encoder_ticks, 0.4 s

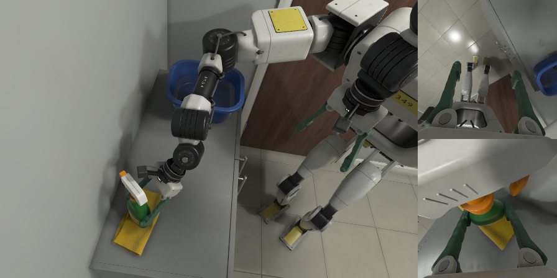R joints 109 32 -89 74 -50 -35 124, 831 -286 82, 64 -6 -77, -9 -100 0, 79. L joints 160 -5 -90 92 -84 39 -171, 430 -57 373, 0 0 -100, 0 -100 0, 124. Torso joints 406. Camera 925 15 861, -45 -40 -80, -78 62 12
3292,2411,1041,2889,1475,1652,3461,79,3870,1995,1019,3100,1095,2492,103,124,406

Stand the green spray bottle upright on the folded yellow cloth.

3291,2411,1041,2889,1475,1652,3461,102,3870,1996,1019,3100,1095,2492,104,124,406
